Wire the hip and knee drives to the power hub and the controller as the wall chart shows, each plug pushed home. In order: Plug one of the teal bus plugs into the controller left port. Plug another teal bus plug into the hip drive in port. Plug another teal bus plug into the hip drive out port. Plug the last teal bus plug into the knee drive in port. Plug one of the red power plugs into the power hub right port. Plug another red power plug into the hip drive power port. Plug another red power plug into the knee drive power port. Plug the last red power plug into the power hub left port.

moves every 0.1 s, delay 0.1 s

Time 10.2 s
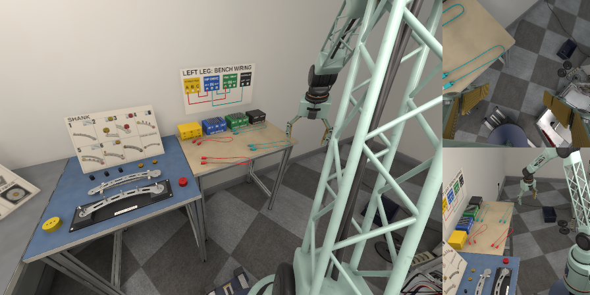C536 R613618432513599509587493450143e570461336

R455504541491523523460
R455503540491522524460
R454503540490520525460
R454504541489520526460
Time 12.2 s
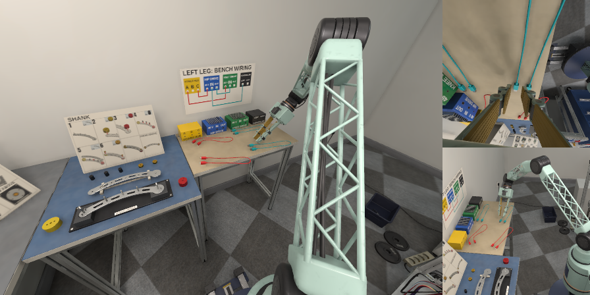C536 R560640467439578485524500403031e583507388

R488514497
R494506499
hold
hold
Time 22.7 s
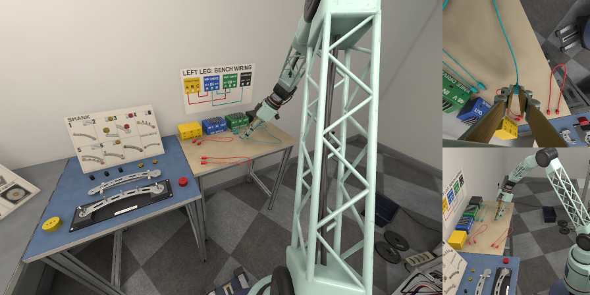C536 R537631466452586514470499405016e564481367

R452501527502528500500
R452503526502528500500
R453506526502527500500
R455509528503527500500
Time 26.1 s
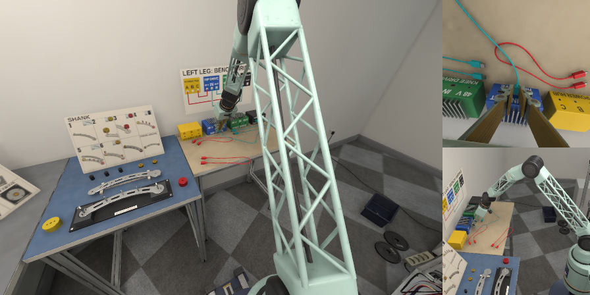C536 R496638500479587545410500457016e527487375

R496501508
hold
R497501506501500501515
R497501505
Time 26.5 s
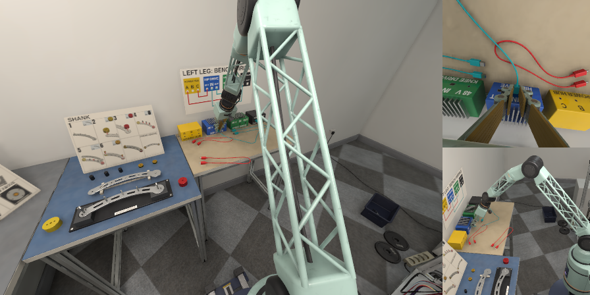C536 R496638501478586546409500457016e527487375

R498501503
R498501501
R500500499502499500500
R502494494501496500500
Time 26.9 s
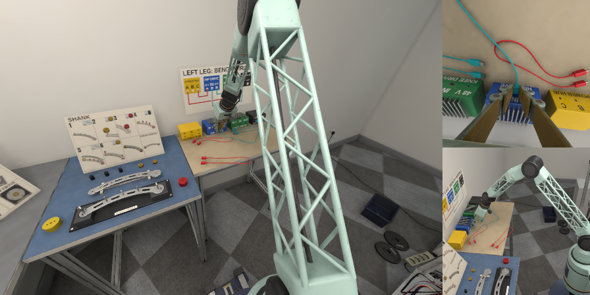C536 R496638500478586546409499458029e527487375

R506486489500491500500
R514479485500484500500
R521477486500479501500
R528480494500474502500
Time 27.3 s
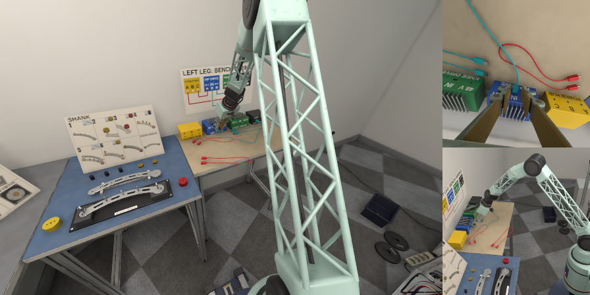C536 R498634497473586544415501447031e531483371

R532483503499472502500
R536489511499471501500
R538492514499470502500
R539496516500470502500
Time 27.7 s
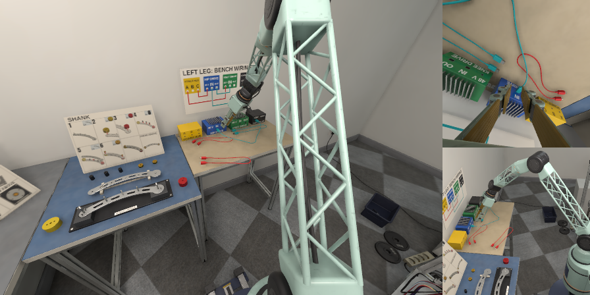C536 R511626497459586532440501420031e545485374

R539499516500471502500
R537500515500471502500
R537502515500471502500
R534505514500472502500
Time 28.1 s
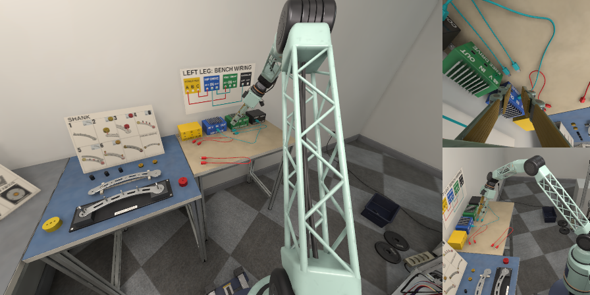C536 R526625503449585512478500402031e558501387

R531507512500473502500
R523512509499474502500
R516518506499475502500
R505521502499480501500
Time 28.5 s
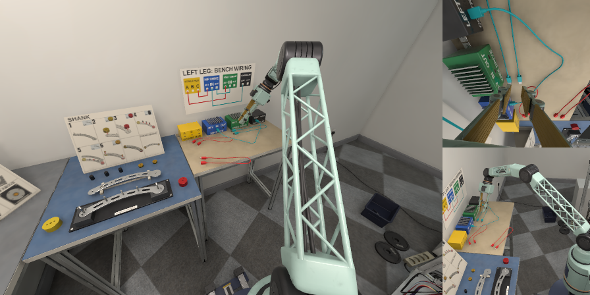C536 R538626507447585494512500401031e566524403

R498520498500486501500
R495513497500492501500
R498507499
hold
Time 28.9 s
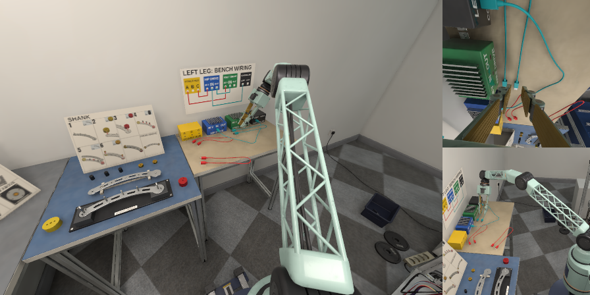C536 R539634508450584480538500407031e565539410

hold
R496507498
R491515496
R486522494
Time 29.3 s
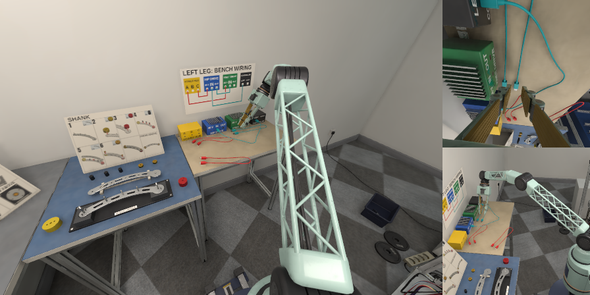C536 R539635508450584479538500408031e565540411

R486522494
R488519495
R491514497
R495507498
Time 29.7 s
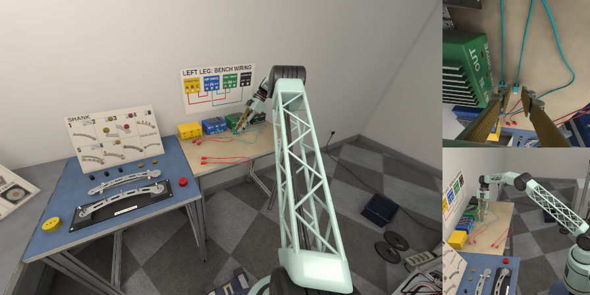C536 R533644505449584479538500408031e562539411

hold
hold
R501500500500500500469
R500500500
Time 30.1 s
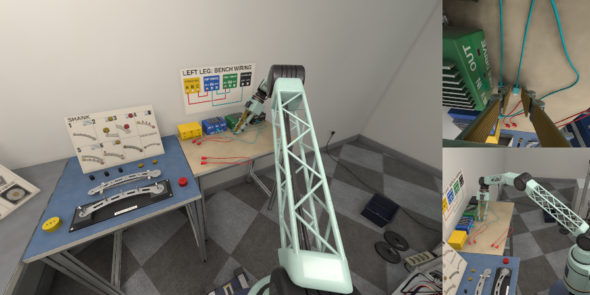C536 R532646505450584479538500408031e561539411

hold
hold
hold
hold
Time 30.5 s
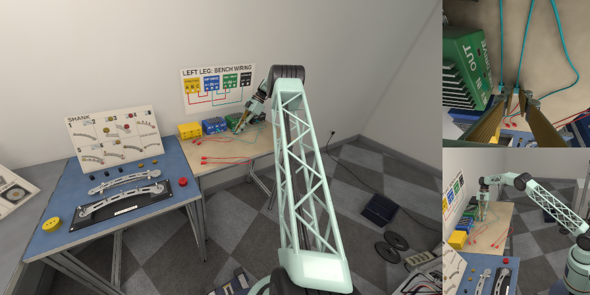C536 R532646505450584479538500408016e561539411

hold
hold
R501491499500504500500
R501480498500510500500
R499470495500518500500
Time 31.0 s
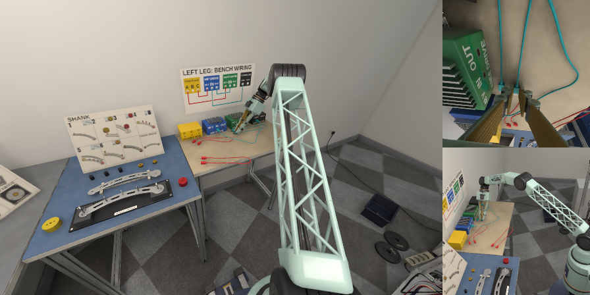C536 R532644504449583480535500406016e562538410

R496470492500524500500
R491476489501528500500
R487484488501530499500
R484492487500530499500
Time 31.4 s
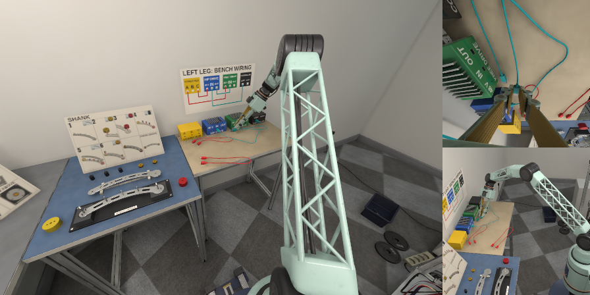C536 R530633501444583500501500400016e563516398

R483496487500530499500
R483499487500530499500
R483500486500531499500
R483501487500531498500
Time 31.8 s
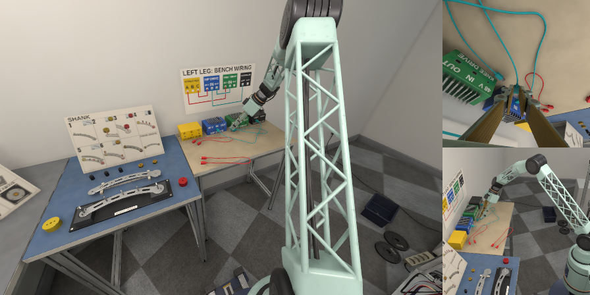C536 R523632497447582521463500407016e557495383

R483502489499530499500
R483505494499529499500
R483508499499528499500
R484509506500524498500
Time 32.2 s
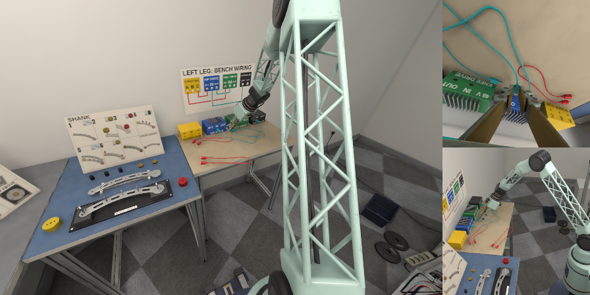C536 R516634493462582543424499435016e547483372

R487508513500518498500
R490509516500512499500
R492507514500508500500
R496503509501504500500
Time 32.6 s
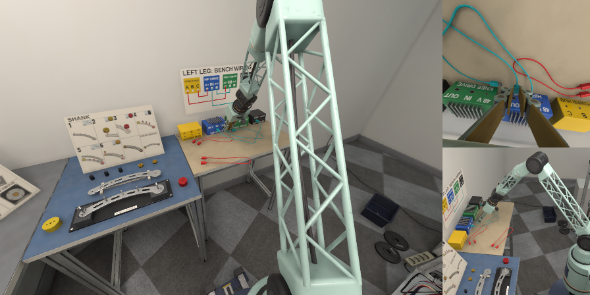C536 R512637496474583549411500454016e538483371

R498500504
hold
hold
R499501503
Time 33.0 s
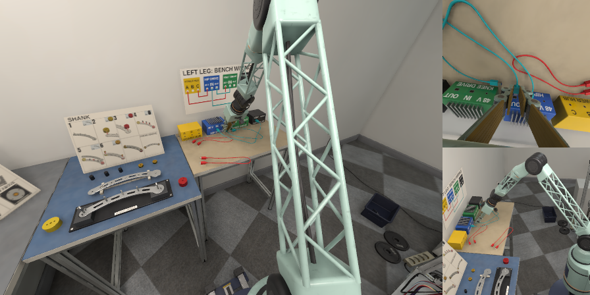C536 R510638499476583551409500458016e536484373

R498501506
R497501507
R496500507
R496500507
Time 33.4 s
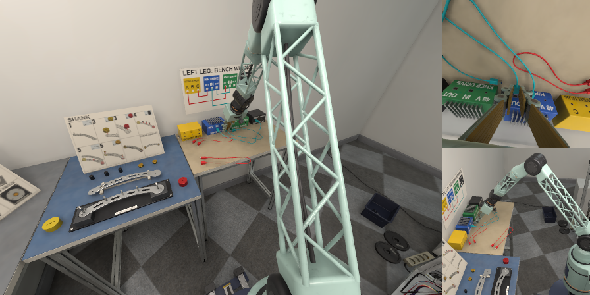C536 R510638501476583551410500457016e536486374

R497500507
R497499507
R496499507
R496499508
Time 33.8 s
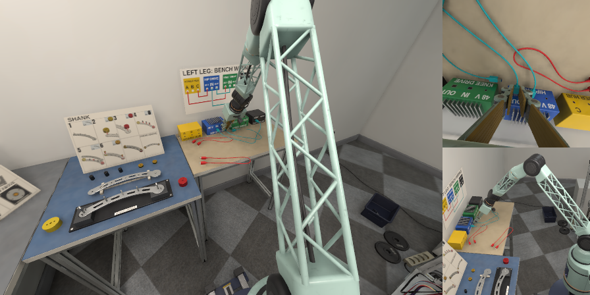C536 R508638503476583550410500457016e535487375

R496500508
R496500509
R495500510
R496500509
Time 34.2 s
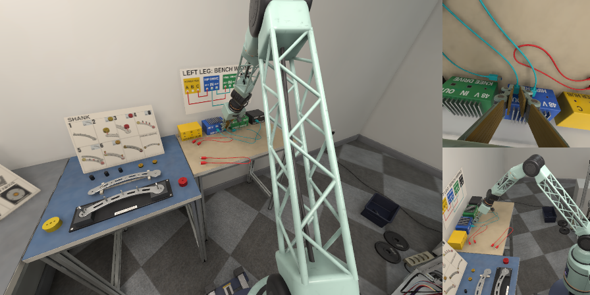C536 R507638505476583550410500457016e535488376

hold
R496500507503500502500
R497500507
hold
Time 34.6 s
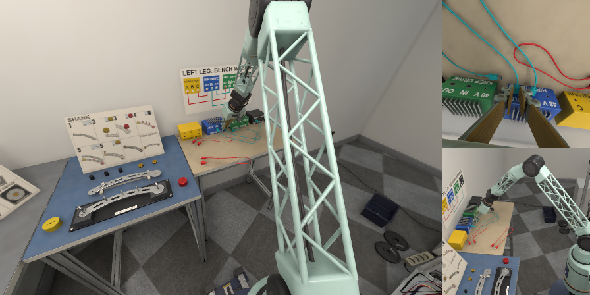C536 R507638506476583550410500457016e534488377

R497500507502500501515
R497500505
R498500504
R499501501
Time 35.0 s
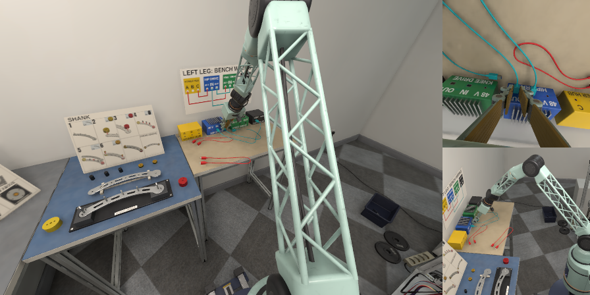C536 R507638506476583550410500457028e534488377

R500499500501499500500
R503494494499495498500
R506488488498491497500
R511481483497484495500
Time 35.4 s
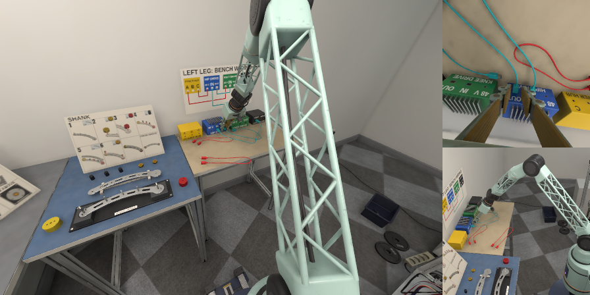C536 R508637504475583549411501454031e535487376

R514479483496478492500
R518481489495473490500
R518486497495472489500
R519491505496472488500
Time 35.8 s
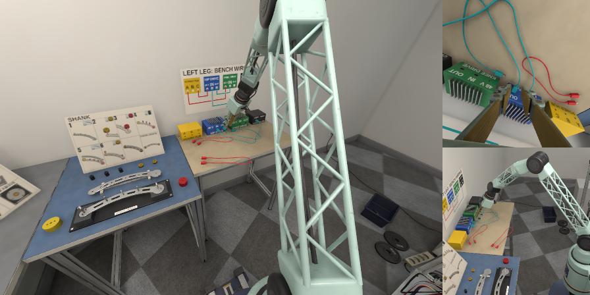C536 R514629499472588537431508428031e540484372

R517493508498471488500
R517495510500471488500
R517496511501472488500
R516497510503472488500
